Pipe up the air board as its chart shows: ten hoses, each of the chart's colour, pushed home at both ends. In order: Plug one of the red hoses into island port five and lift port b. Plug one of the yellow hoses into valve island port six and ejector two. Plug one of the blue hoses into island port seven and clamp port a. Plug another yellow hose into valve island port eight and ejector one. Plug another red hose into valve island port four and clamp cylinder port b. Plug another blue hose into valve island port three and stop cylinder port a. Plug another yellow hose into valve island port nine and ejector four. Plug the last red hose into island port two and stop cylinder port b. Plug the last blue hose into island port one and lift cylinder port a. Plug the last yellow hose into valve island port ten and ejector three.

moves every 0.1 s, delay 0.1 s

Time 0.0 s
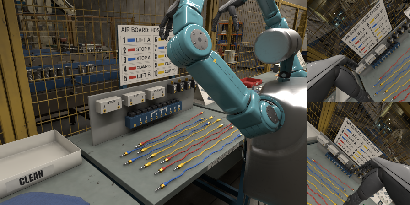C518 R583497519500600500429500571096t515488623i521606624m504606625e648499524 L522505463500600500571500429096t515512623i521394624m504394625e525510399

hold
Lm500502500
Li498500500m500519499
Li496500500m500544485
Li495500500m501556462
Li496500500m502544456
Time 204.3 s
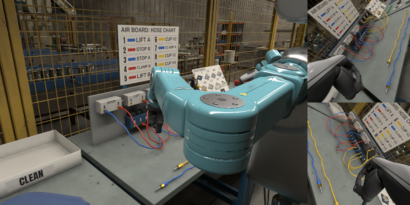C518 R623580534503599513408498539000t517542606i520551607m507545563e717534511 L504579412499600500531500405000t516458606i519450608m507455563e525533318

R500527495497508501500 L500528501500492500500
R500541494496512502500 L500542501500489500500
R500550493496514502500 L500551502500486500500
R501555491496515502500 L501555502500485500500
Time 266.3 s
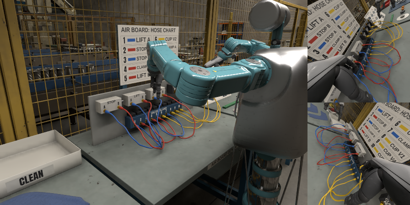C518 R581566560499600501401499516054t515500624i515594626m506543574e660524605 L504565484501600499517499402055t515501625i515406626m507456575e530536396

hold
hold
hold
hold
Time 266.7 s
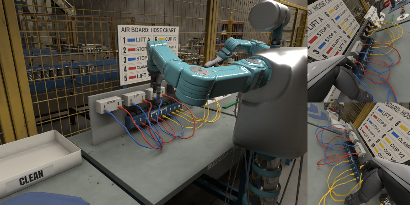C518 R581566560499600501401499516054t515500624i515594626m506543574e660524605 L504565484501600499517499402055t515501625i515406626m507456575e530536396

hold
hold
hold
hold
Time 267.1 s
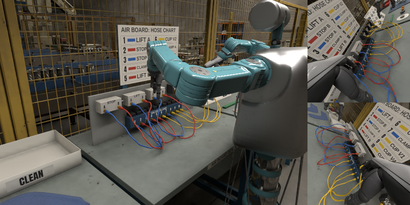C518 R581566561499600501401499516054t515500624i515594626m506543574e660524605 L504565484501600499517499402055t515501625i515406626m507456575e530536396

done
